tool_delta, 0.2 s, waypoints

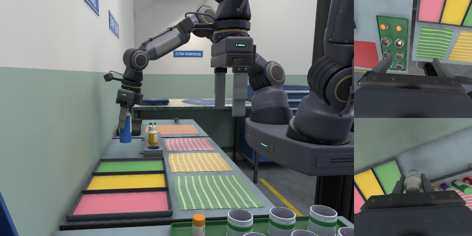R -183 167 897, -21 98 3, 15 0 99, 41. L 99 58 503, 0 100 0, -11 0 99, 110. Base. Camera 291, 0 16 99, 100 0 0

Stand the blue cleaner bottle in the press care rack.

R452512490490499545496 L500500500500500500500 B500500500
